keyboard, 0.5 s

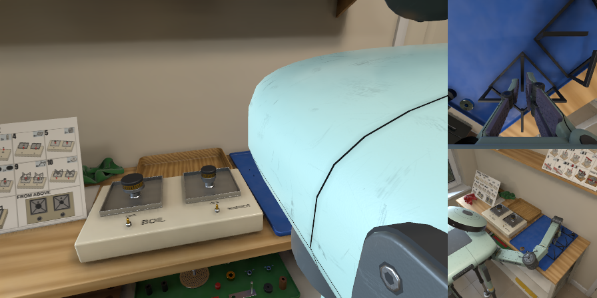R 372 357 763, 0 100 0, 54 0 84, 13. Base. Camera 443, -1 39 92, 100 4 0

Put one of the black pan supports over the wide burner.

> f4 x13
